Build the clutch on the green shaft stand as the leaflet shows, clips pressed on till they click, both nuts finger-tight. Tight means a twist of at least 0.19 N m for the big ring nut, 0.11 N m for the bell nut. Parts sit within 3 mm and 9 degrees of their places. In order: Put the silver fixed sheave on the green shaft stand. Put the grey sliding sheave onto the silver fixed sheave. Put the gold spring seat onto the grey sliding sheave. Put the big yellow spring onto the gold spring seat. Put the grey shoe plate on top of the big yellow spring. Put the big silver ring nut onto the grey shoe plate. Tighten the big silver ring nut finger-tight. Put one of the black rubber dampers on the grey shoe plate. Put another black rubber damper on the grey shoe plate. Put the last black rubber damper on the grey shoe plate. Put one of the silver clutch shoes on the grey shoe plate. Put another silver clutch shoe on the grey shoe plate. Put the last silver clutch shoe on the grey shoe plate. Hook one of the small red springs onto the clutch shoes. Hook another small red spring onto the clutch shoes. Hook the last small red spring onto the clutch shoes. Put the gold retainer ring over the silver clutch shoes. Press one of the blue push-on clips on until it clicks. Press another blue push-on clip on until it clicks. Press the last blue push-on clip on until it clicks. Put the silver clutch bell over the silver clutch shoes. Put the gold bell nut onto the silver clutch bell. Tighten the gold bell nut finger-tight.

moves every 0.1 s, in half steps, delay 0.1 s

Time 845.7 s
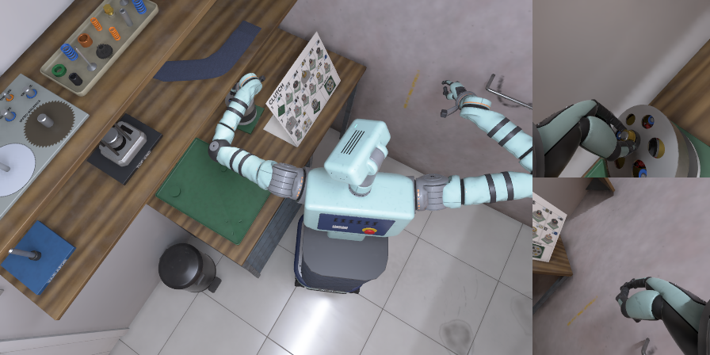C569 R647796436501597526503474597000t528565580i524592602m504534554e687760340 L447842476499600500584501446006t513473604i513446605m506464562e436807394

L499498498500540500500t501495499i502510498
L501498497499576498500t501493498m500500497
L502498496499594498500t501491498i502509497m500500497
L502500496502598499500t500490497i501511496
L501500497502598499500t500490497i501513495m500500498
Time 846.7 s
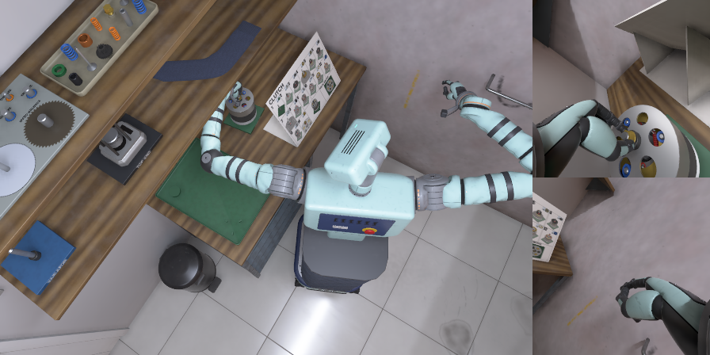C569 R647796436501597526503474597000t528565580i524592602m504534554e687760340 L446842476500600500445500417004t513472604i514448605m506463555e431807386

L502500496500598500500t502484494i503519492m500499498
L502500496500590500500
L502500496500556500500
L502498496498520501500t503483494m500500499
L501498494
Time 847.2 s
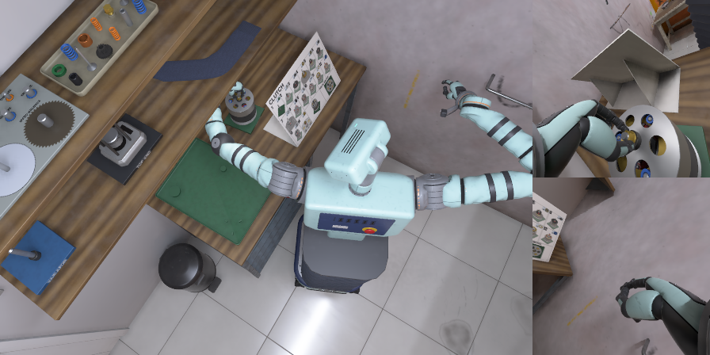C569 R647797436501597526503474597000t528565580i524592602m504534554e687759340 L447842476501600501407501464004t512473604i516449605m506462553e439806400

Lt504482494
Lt504486496i500515495
Lt502495499i500505499
Lt500501500i500499500
Lt501501500
Lt501502500i501498500
Lt501502500i501498500
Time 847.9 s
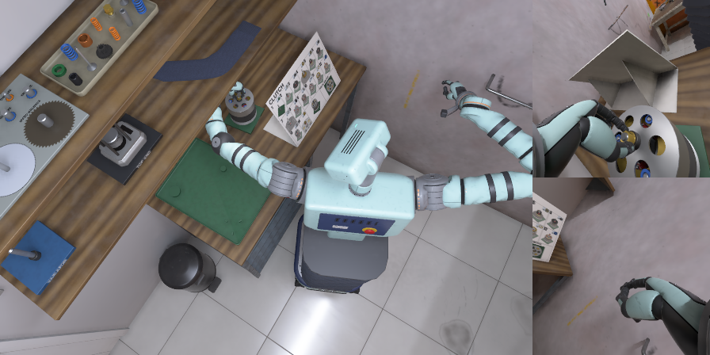C569 R647796436501597526503474597000t528565580i524592602m504534554e687759340 L447842476500600500407500464007t511475604i516447605m506463553e439806400

Lt501504500i501496500
Lt500503500
Li499498500m500500502
Lt501501500i498499500m500501505
L501498497500494500500t501501500i497499500m500501506
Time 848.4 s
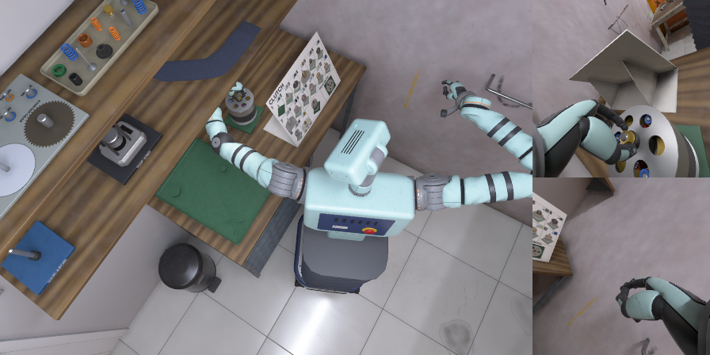C569 R647796436501597526503474597000t528565580i524592602m504534554e687759340 L447842476500600500407500464013t511478604i516443605m506463554e439806400

L501498497500456500500m500501506
L499496498500416500500i498499500m499500504e461516427
L498494497500398500500m499500503
L499494496503394501500
L503498498503396501500e472478451
